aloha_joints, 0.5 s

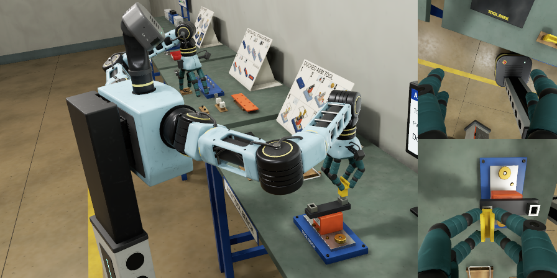R joints 69 85 -63 109 -89 98 42, 404 -412 167, -2 0 -100, -95 31 2, 11, tips 19 -14 130, 19 14 131, -19 14 130, -19 -14 131. L joints 102 77 -76 117 -75 112 -47, 381 327 280, 0 0 -100, 0 -100 0, 112, tips 19 66 131, 19 -66 131, -19 -66 131, -19 66 131. Torso joints 730. Base. Camera -408 -1186 807, 44 80 -40, 85 -52 -12
[1.778, 1.348, -1.322, 2.040, -1.314, 1.948, -0.824, 1.00, 0.019, 0.066, 0.131, 0.019, -0.066, 0.131, -0.019, -0.066, 0.131, -0.019, 0.066, 0.131, 1.207, 1.490, -1.097, 1.910, -1.552, 1.705, 0.729, 0.10, 0.019, -0.014, 0.130, 0.019, 0.014, 0.131, -0.019, 0.014, 0.130, -0.019, -0.014, 0.131, 0.730, 0.000, 0.000, 0.000]

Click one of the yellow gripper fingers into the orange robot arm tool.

[1.778, 1.347, -1.322, 2.039, -1.314, 1.948, -0.824, 1.00, 0.019, 0.066, 0.131, 0.019, -0.066, 0.131, -0.019, -0.066, 0.131, -0.019, 0.066, 0.131, 1.183, 1.492, -1.113, 1.913, -1.569, 1.669, 0.729, 0.00, 0.019, 0.011, 0.116, 0.019, -0.026, 0.105, -0.019, -0.023, 0.106, -0.019, 0.023, 0.106, 0.730, 0.000, 0.000, 0.000]
